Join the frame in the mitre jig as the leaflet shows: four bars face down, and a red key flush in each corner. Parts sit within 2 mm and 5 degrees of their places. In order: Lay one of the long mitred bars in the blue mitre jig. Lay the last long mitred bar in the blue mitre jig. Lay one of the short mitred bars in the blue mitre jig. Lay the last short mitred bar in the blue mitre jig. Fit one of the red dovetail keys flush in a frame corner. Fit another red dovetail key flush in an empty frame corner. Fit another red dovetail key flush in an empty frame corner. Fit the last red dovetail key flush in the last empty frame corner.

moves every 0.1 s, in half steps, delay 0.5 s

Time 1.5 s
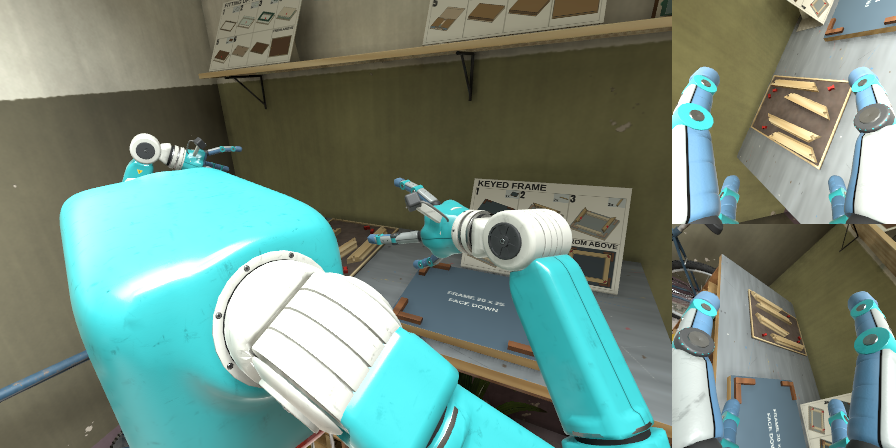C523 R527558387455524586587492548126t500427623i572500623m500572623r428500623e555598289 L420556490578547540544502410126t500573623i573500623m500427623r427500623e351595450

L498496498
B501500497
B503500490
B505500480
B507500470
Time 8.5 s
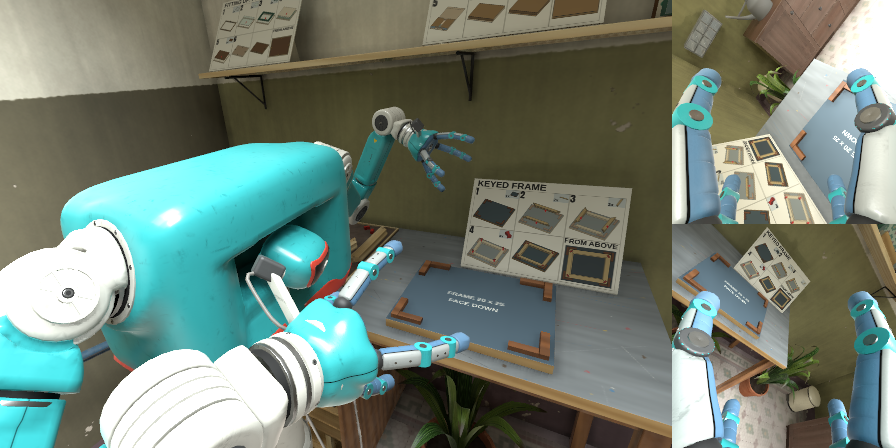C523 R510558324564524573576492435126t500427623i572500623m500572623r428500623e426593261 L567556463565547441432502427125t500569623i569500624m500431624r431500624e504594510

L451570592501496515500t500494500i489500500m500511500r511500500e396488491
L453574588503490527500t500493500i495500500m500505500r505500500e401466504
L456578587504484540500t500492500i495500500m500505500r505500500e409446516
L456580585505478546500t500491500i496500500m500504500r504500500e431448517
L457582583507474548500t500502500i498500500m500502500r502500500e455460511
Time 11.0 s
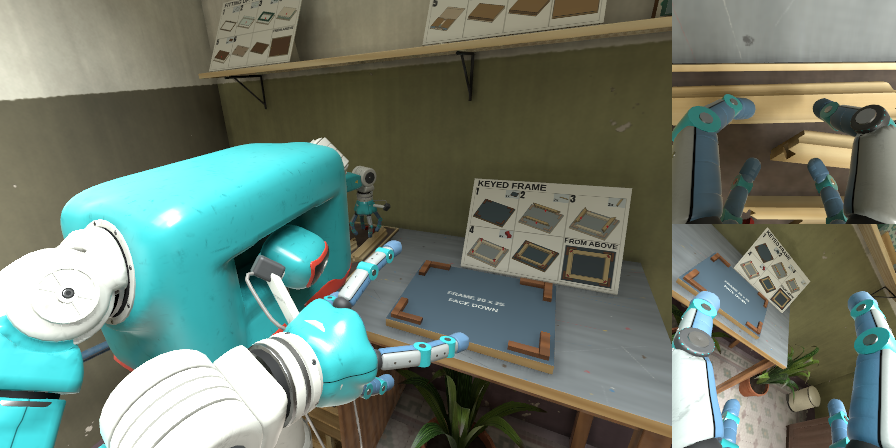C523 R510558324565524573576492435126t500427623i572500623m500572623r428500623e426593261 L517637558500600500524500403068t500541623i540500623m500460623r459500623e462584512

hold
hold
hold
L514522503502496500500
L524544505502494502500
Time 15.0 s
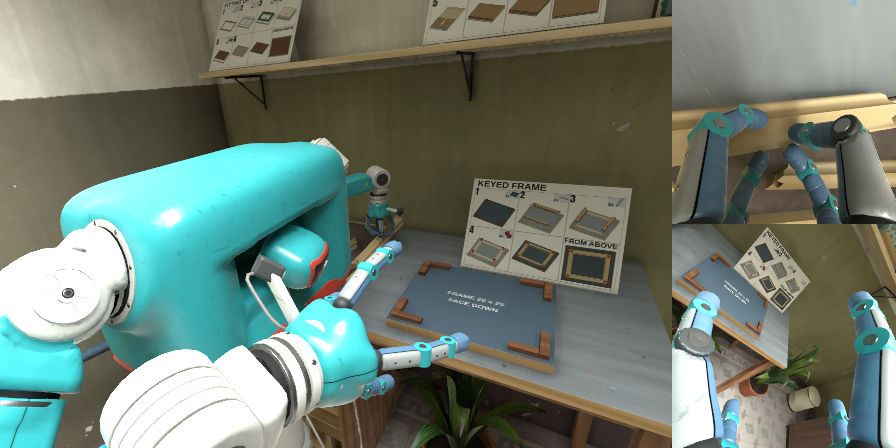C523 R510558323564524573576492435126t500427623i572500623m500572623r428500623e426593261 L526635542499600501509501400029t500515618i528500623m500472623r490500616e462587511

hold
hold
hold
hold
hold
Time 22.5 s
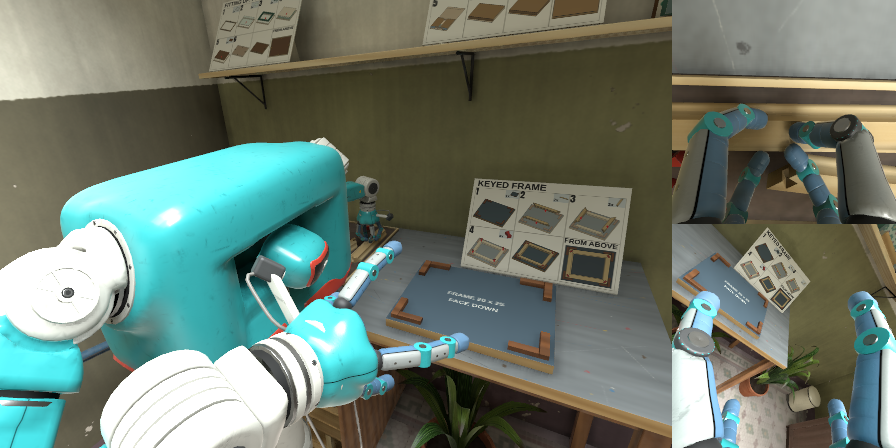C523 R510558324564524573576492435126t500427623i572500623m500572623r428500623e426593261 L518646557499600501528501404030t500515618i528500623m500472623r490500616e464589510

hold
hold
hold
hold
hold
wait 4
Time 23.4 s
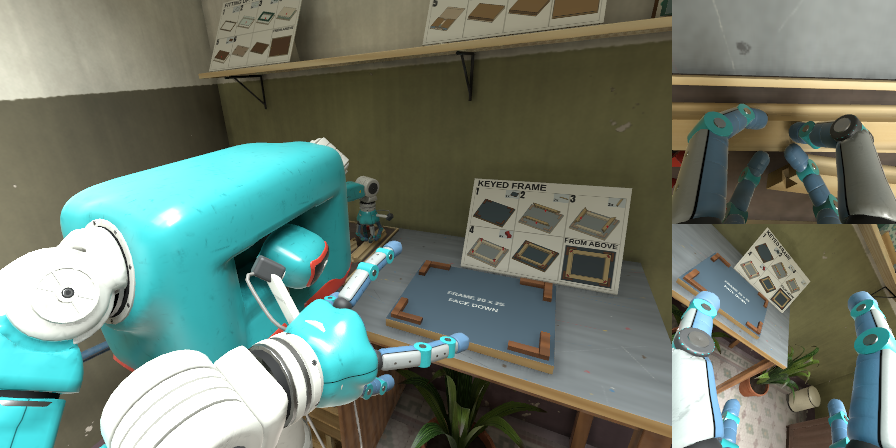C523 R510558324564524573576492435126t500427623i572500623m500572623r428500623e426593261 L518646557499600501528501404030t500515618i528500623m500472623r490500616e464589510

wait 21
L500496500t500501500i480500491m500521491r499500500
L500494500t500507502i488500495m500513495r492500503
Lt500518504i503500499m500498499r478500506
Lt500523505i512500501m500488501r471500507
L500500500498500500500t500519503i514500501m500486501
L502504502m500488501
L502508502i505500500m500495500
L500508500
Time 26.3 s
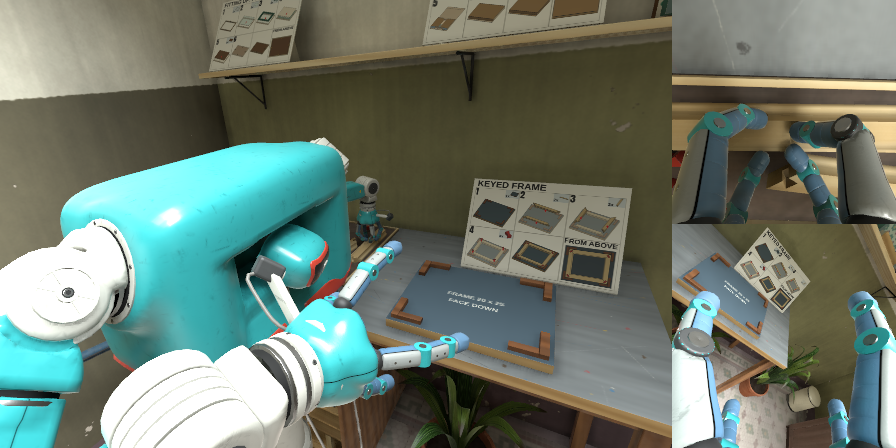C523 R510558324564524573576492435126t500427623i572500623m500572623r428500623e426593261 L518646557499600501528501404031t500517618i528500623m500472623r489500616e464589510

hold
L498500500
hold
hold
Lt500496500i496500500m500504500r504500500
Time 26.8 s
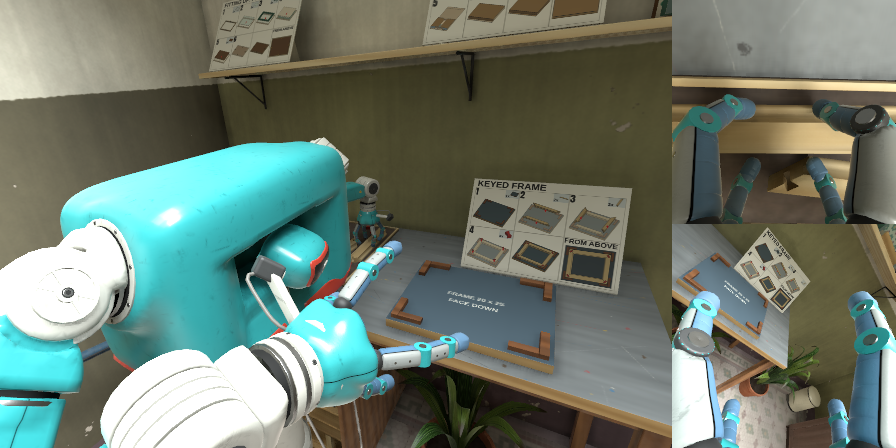C523 R510558324564524573576492435126t500427623i572500623m500572623r428500623e426593261 L519647557500600500528500404068t500540623i541500623m500459623r461500623e465589510

L500498500t500488500i488500500m500512500r512500500
Lt500488500i488500500m500512500r512500500
L502498500t500488500m500513500r513500500
Lt500488500i502500499m500500499r500500499
Lt500496498i489500496m500510496r510500496
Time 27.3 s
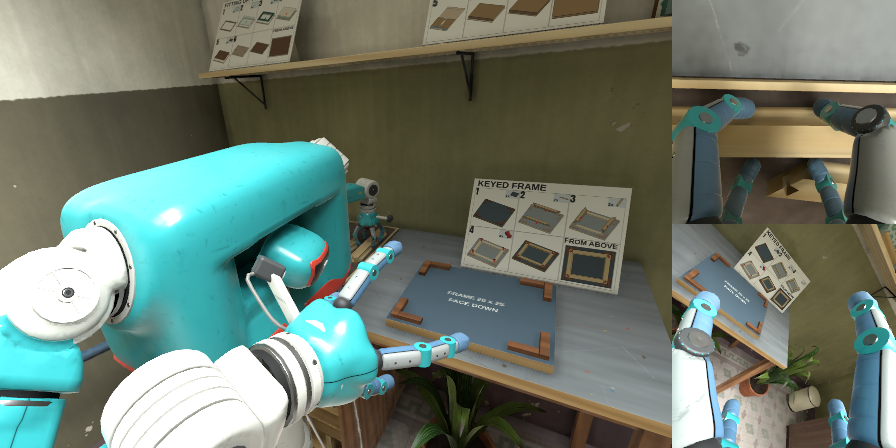C523 R510558324564524573576492435126t500427623i572500623m500572623r428500623e426593261 L518648557500600500528500404068t500541623i541500623m500459623r460500623e465589510

Lt500491495i479500493m500520492r519500492
Lt500486493i475500491m500527490r526500490
Li480500493m500522492r524500491
Lt500486494m500521492r523500491
hold
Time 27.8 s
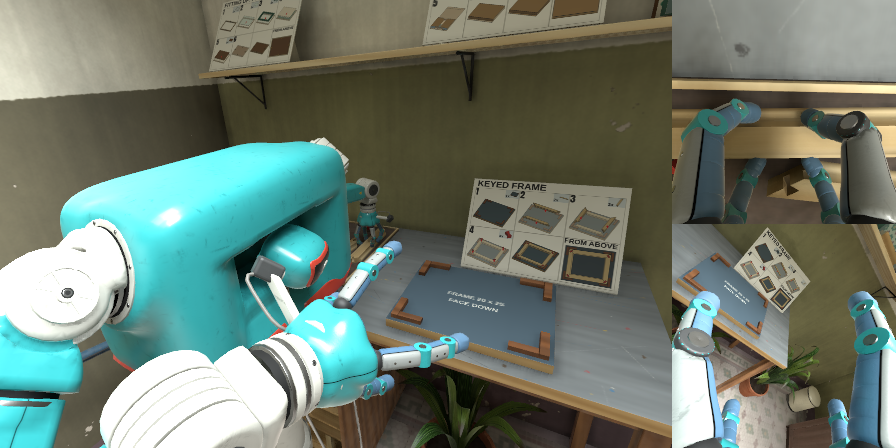C523 R510558324564524573576492435126t500427623i572500623m500572623r428500623e426593261 L519648557500600500528500404047t500528624i533500623m500467623r468500624e465589510

hold
hold
hold
L500494500
L498478500
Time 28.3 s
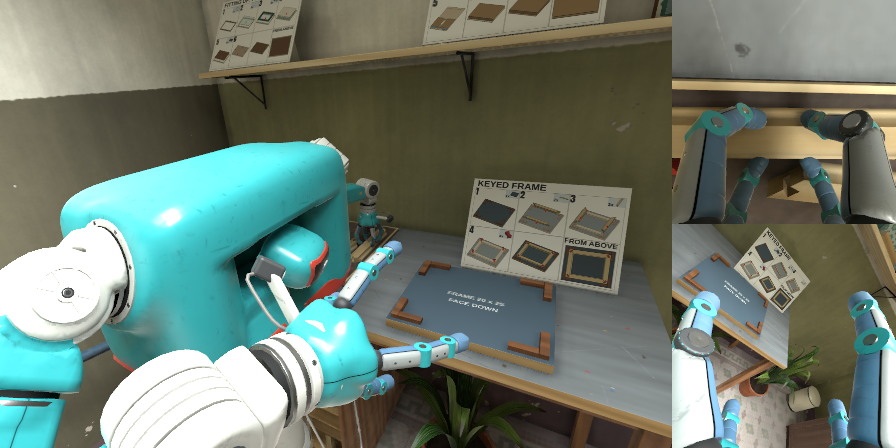C523 R510558324564524573576492435126t500427623i572500623m500572623r428500623e426593261 L519648557500600500528500404043t500528622i528500622m500471622r470500623e465589510

L501460496e493492503
L509450477498506500500
L518450451498514500500
L530450424500524500500t500486494i481501492m499520492r522501491
L540454402500534498500i481501492m499520492r522501491e491502494
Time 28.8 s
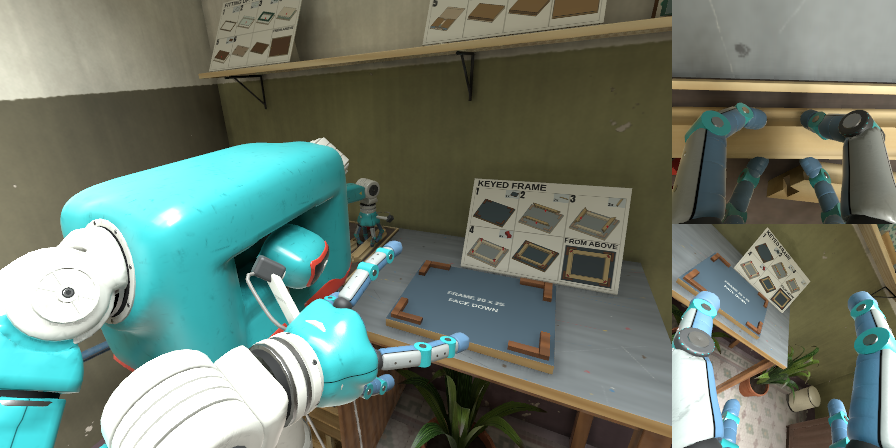C523 R510558324564524573576492435126t500427623i572500623m500572623r428500623e426593261 L519648557500600500528500404043t500528622i528500622m500471622r470500623e465589510

L553458392500542498500i481501492m499520492r522501491e506506499
L561464392500548500500i481501492m499520492r522501491e523504509
L570472396500552500500i481502492m499520492r522501491e543502517
L577476401498556500500i481502492m499520492r522501491e560488528
L585484405498558500500i481502492m499520492r522502491e576476536
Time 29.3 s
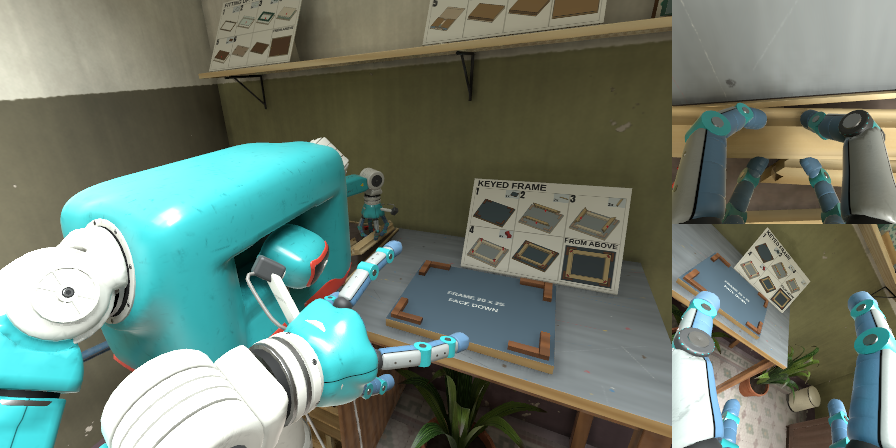C523 R510558324564524573576492435126t500427623i572500623m500572623r428500623e426593261 L524636545500600500514500401043t500528622i528500622m500471622r470500622e462587510

L591490412500560500500i481502493m499520493r522502492e593476533
L600494420500562500500i481502493m499520493r522502492e610466533
L607496428500560500500i481502492m499520492r522502491
L610498439500558500500i481502492m499520492r522502491
L615500448500556500500i481502492m498520492r522502491
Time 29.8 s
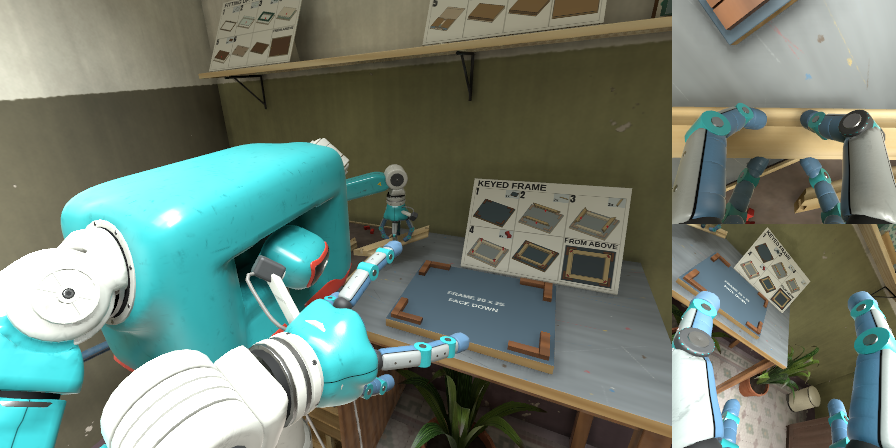C523 R510558324565524573576492435126t500427623i572500623m500572623r428500623e426593261 L542629517500600500467500406043t500528622i528500622m500471622r470500622e469587513

L619504457500552500500i481502492m498520492r522502491e624494474
L619506465500546498500i481502492m498520492r522502491e616498462
L608506473500538498500i481502492m498520492r522502491e598500459
L591504482500530498500i481503492m498520492r522502491
L567504489500520500500i481503492m498520492r522502491
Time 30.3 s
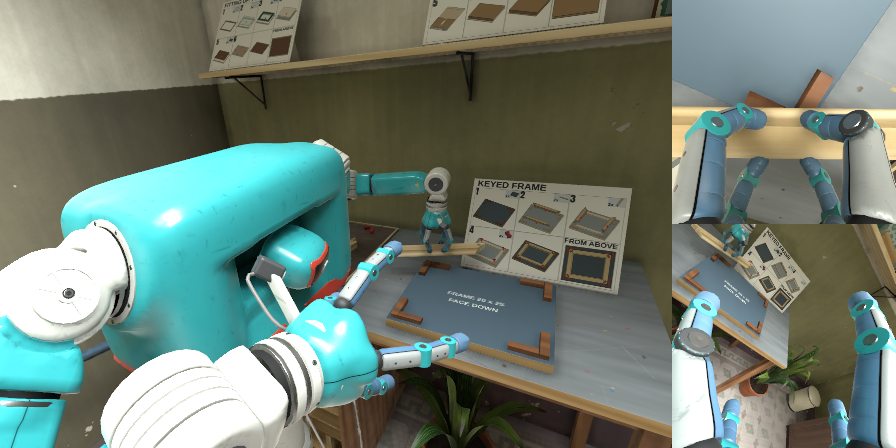C523 R510558324565524573576492435126t500427623i572500623m500572623r428500623e426593261 L570629497499600500422500437043t500527622i528500622m500471622r470500623e499580519

L548504495500514498500i481503492m498520492r522503491
L525502499i481503492m498520492r522503491
L506498499i481503492m498520492r522503491
Li481503492m498520492r522503491
Li481503492m498520492r522503491
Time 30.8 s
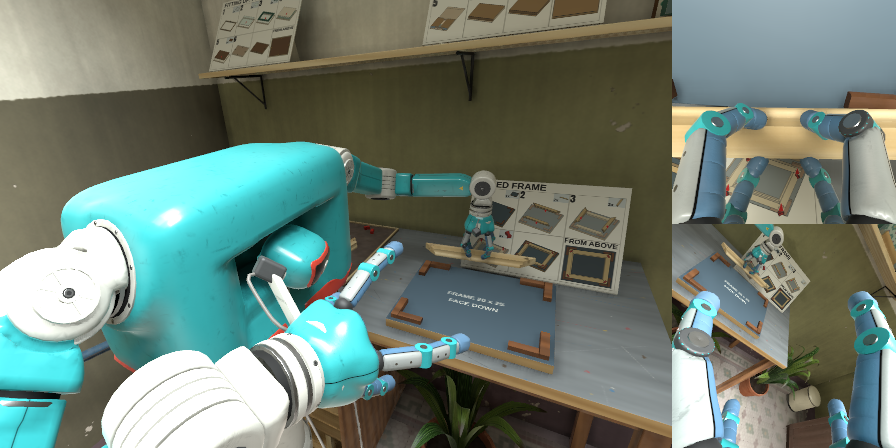C523 R510558324565524573576492435126t500427623i572500623m500572623r428500623e426593261 L598632489499600500405500469043t500527622i528500622m500471622r470500623e528578510

L496496497i481503492m498520492r522503491
L488502479i481503492m498520493r522503492
L477508463i481503492m497520493r522503492
L474512456498500500500i481503492m497520493r522503492
L478514459i481503492m497520492r522503491e491522494
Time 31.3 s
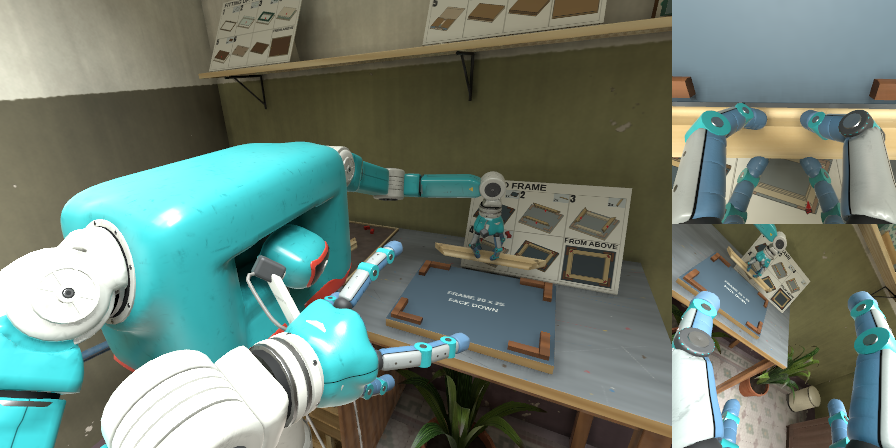C523 R510558324564524573576492435126t500427623i572500623m500572623r428500623e426593261 L603633488500600500404500473043t500527622i528500622m500471622r470500623e534578507

L481518465i481503492m497520492r522503491e491524492
L483520472i481503492m497520492r522503491
L489512483i481503492m497520492r522503491
Li481503492m497520492r522503491
Li481503492m497520493r522503492
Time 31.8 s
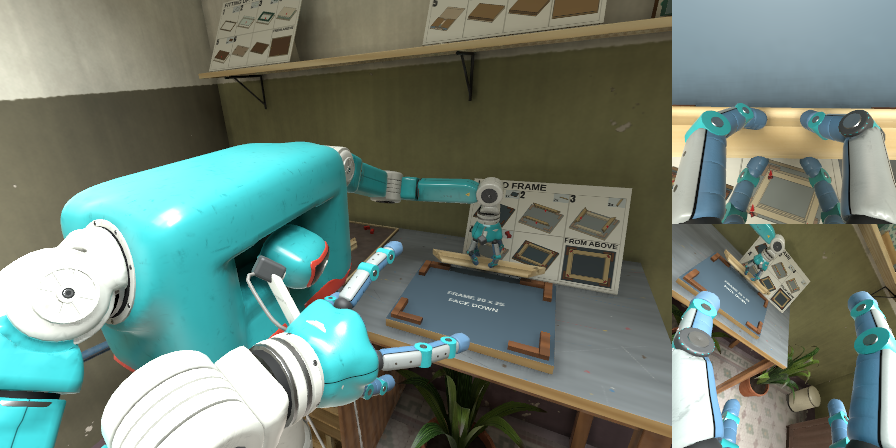C523 R510558324564524573576492435126t500427623i572500623m500572623r428500623e426593261 L598636480501600500404500473043t500527622i528500622m500471623r470500623e532582506

Li481503492m497520493r522503492
Li481503492m497519493r522503492
L500500500i481504492m497519493r522503492
L500504500498502500500i481504492m497519493r522503492
L500508500i481504492m497519493r522503491
L500508502500500500500i481504492m497519493r522503491
L500508502i481504492m497519493r522504492
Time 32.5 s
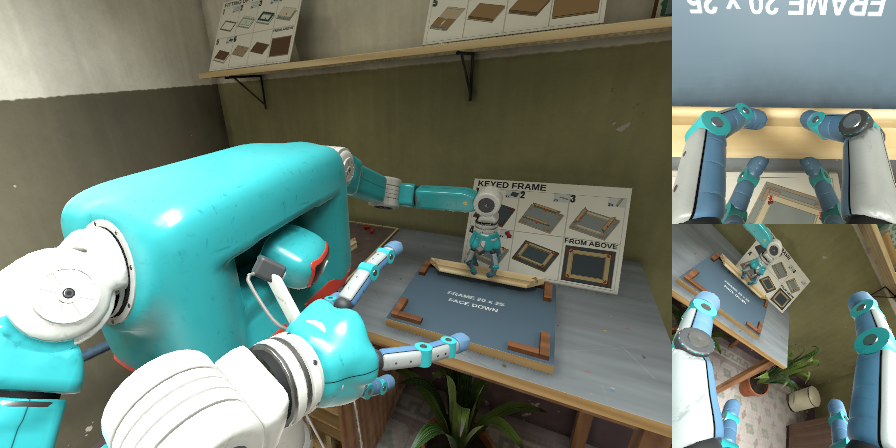C523 R510558324564524573576492435126t500427623i572500623m500572623r428500623e426593261 L596640476500600500404500473043t500527622i528500622m500471623r470500623e531584505

L500506502i481504492m497519493r522504492
L500506502i481504492m497519493r522504491
L500502502i481504492m497519493r522504491
L500500500i481504492m497519493r522504491
L500500500i481504492m497519493r522504491
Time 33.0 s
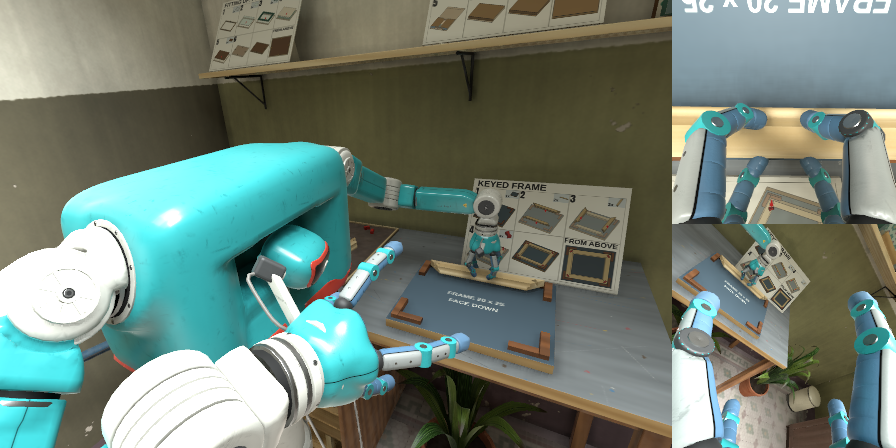C523 R510558324564524573576492435126t500427623i572500623m500572623r428500623e426593261 L596642476500600499403500474043t500527622i528500622m500471623r470500623e530585505

Li481504492m496519493r522504491
Li481504492m496519493r522504491
Li481504492m496519493r522504491
Li481504492m496519493r522504491
L500498500i481504492m496519493r522504491
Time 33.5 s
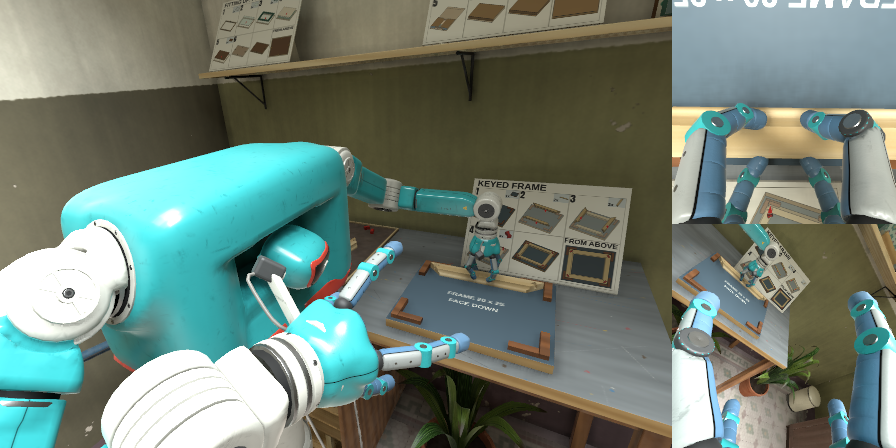C523 R510558324564524573576492435126t500427623i572500623m500572623r428500623e426593261 L596644476500600499404500474043t500527622i528500622m500471623r470500623e530586504

Li482504492m496519493r522504491
Li482504492m496519493r522504491
Li482504492m496519493r522504491
Lt500488495i484503494m497516494r519503493
Lt500495498i493502498m499507498r508502498
Lt500501500i501500500m500499500r499500500
Lt500502500i502500500m500498500r498500500
Lt500503500i503500500m500497500r497500500
Lt500504500i503500500m500497500r497500500
Lt500510501i510500501m500491500r491500500
Lt500512501i510500501m500491500
Lt500513501i507500501m500494500r494500500
Lt500506500i505500501r498500500
Lt500500501i501500500
Lt500497500
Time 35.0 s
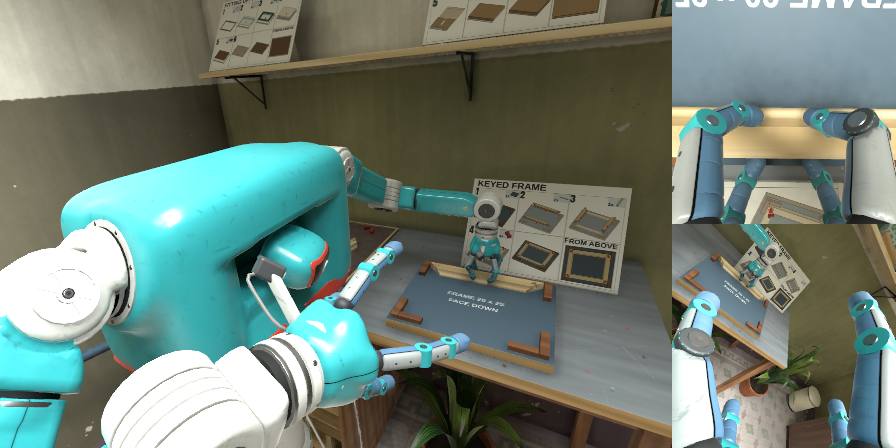C523 R510558324564524573576492435126t500427623i572500623m500572623r428500623e426593261 L597644476500600499404500474051t500531622i532500622m500466623r466500623e531586504

hold
L500494502
L500492502
L500482500
L498470500
L495448503
L492428511
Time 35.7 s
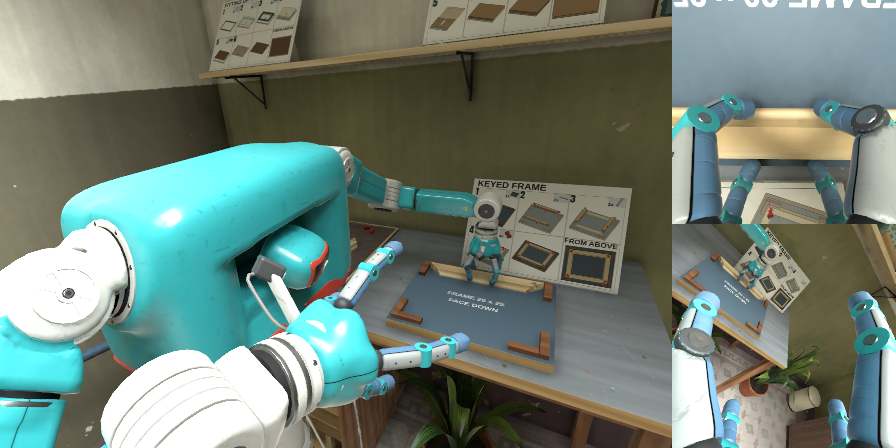C523 R510558324564524573576492435126t500427623i572500623m500572623r428500623e426593261 L596644476500600499404500474068t500541623i540500623m500460623r459500623e531586504

L483408525500500498500e486460530
L472396539501500496500e472456537
L461396553503500495500e456452544
L452402564506500491500e443434552
L448410567506500489500e431438549
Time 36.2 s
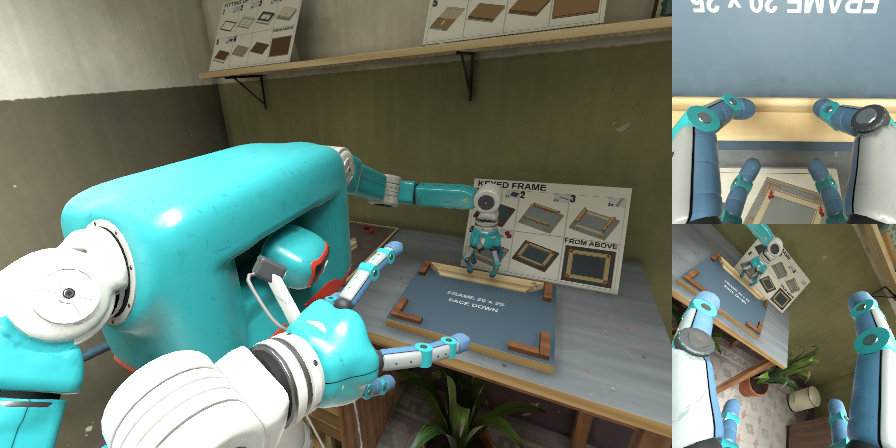C523 R510558324564524573576492435126t500427623i572500623m500572623r428500623e426593261 L596636476501600499403500474068t500541623i540500623m500460623r459500623e531583506

L443414568508500489500e422442543
L436424573510500490500e416462534
L431438578513498488500
L422458584517498489500
L415476587518496489500
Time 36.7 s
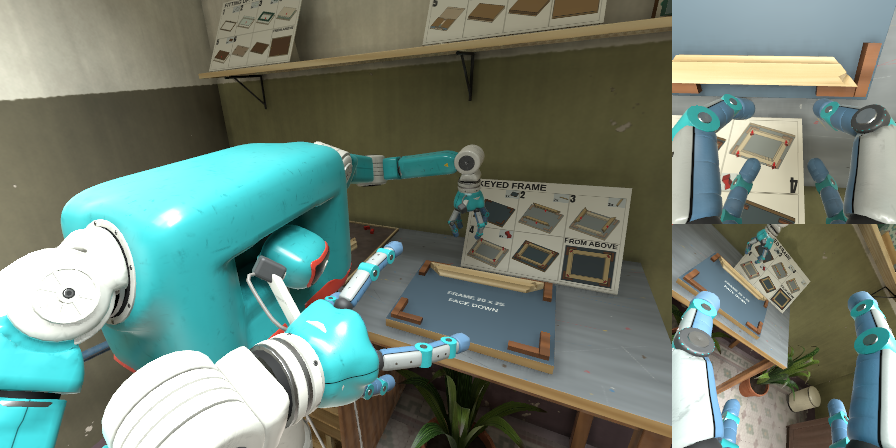C523 R510558324564524573576492435126t500427623i572500623m500572623r428500623e426593261 L587610490507600502404507474068t500541623i540500623m500460623r459500623e521569517

L409490586518484489500
L408496583514470491500
L406498581510460492500e400528480
L403498576503456495500e412536472
L400500571501452496500e419530469
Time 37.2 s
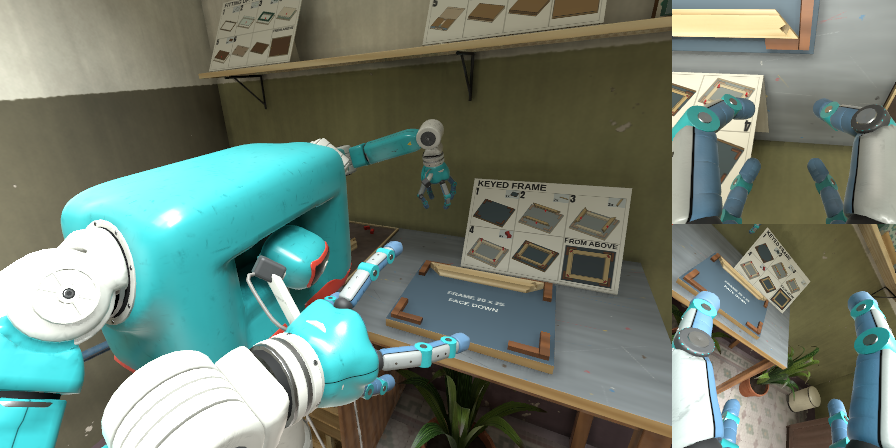C523 R510558324564524573576492435126t500427623i572500623m500572623r428500623e426593261 L569594511518597514405521475068t500541623i540500623m500460623r459500623e498562525

L398500569499448496500e423516468
L394500568495446495500e428512465
L393498564491446496500e435506466
L392498560488446500500e445500470
L388500557484444499500e453498472
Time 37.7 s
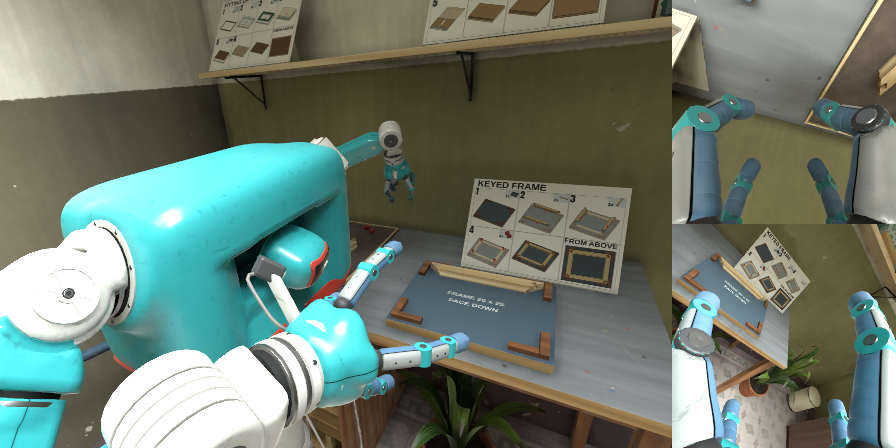C523 R510558324564524573576492435126t500427623i572500623m500572623r428500623e426593261 L543593533518594529419531449068t500541623i540500623m500460623r459500623e469569521

L387506553480446498500e457498473
L388516549478448498500e462500474
L391532543480452500500e467506473
L394550538482456500500e473514472
L404566531484462499500e477520471
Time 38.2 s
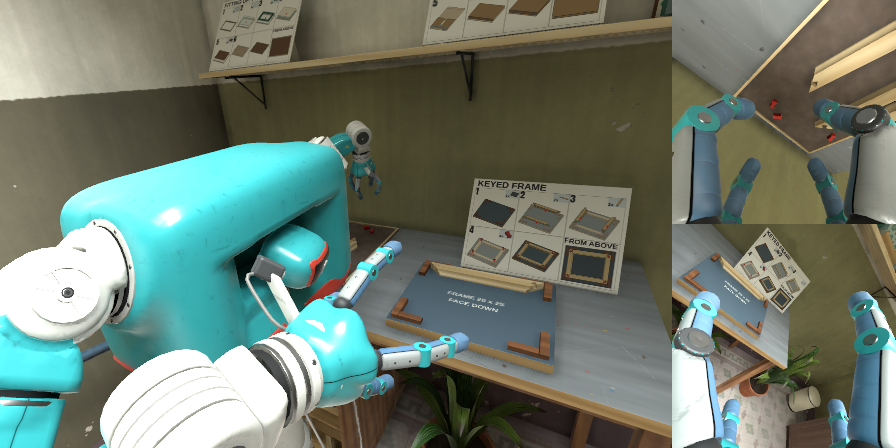C523 R510558324564524573576492435126t500427623i572500623m500572623r428500623e426593261 L514593550506596528455528415068t500541623i540500623m500460623r459500623e451572513

L411580525486468499500e483524472
L422590521488472500500e491530474
L429598518490476500500e500532480
L442592515492482498500e503528484
L455580509496488499500e505526487
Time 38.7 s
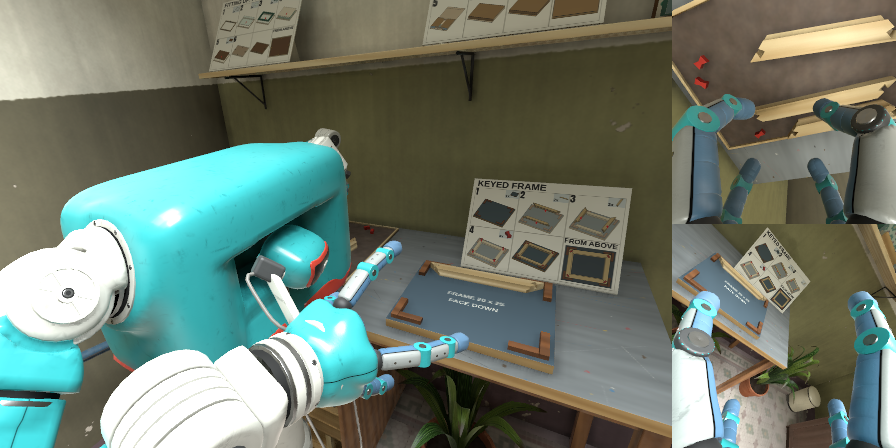C523 R510558324564524573576492435126t500427623i572500623m500572623r428500623e426593261 L485602561500599511498511401068t500541623i540500623m500460623r459500623e441573505

L468562506500492500500e506524489
L479546504500494500500
L489524502
L498508500
L500498500
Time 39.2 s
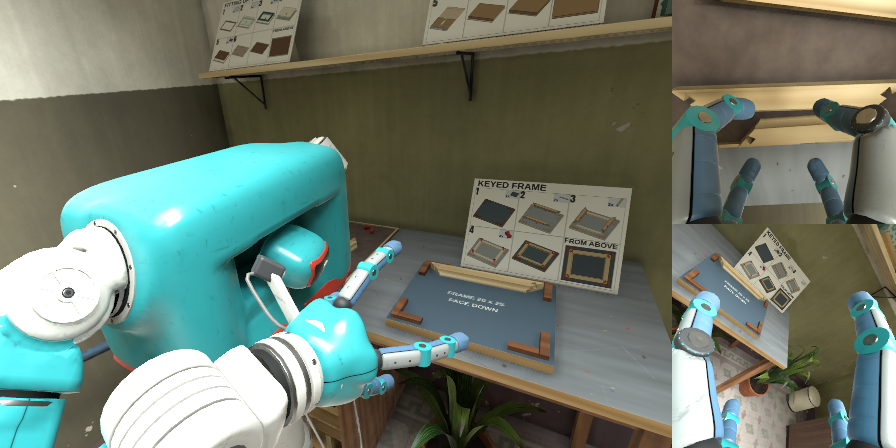C523 R510558324564524573576492435126t500427623i572500623m500572623r428500623e426593261 L465627566500600500521500402068t500541623i540500623m500460623r459500623e439580499

hold
hold
hold
hold
L502496500
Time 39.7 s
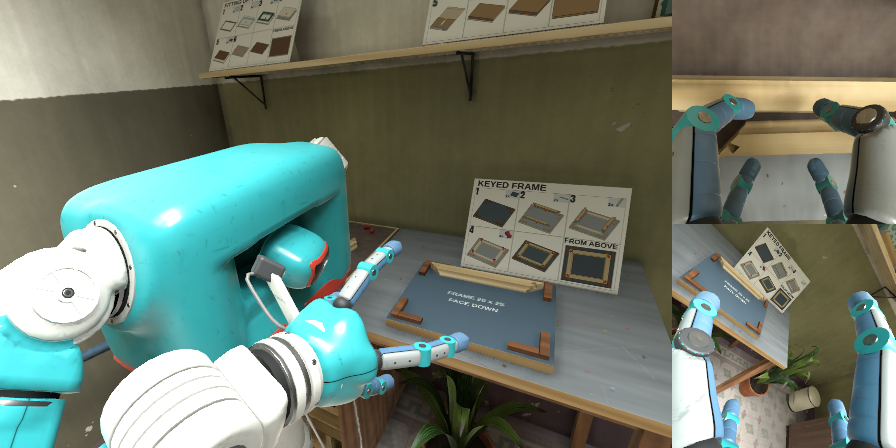C523 R510558324564524573576492435126t500427623i572500623m500572623r428500623e426593261 L461636567500600500524500403068t500541623i540500623m500460623r459500623e441584498

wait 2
L512506492
L523518486502500500500
L526530485
L521534488502500502500
L513532495
L504526499
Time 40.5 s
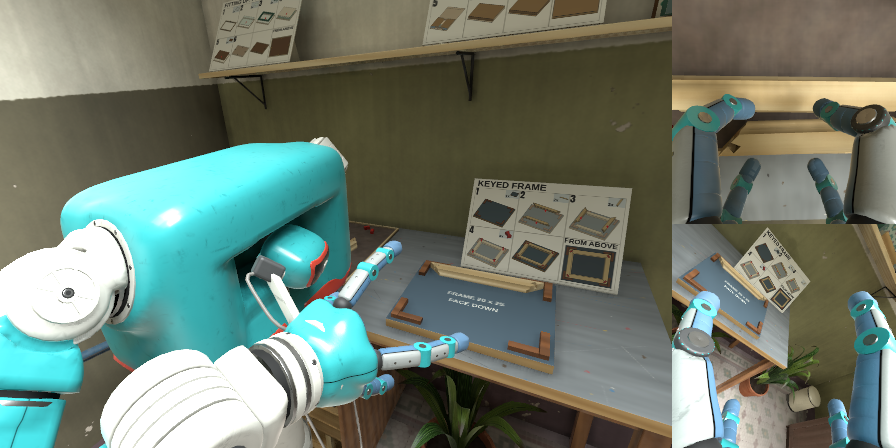C523 R510558324564524573576492435126t500427623i572500623m500572623r428500623e426593261 L462636567500600500524500403068t500541623i540500623m500460623r459500623e441584498

L500520500e509514496
L500516500
L500508500
hold
L500498500
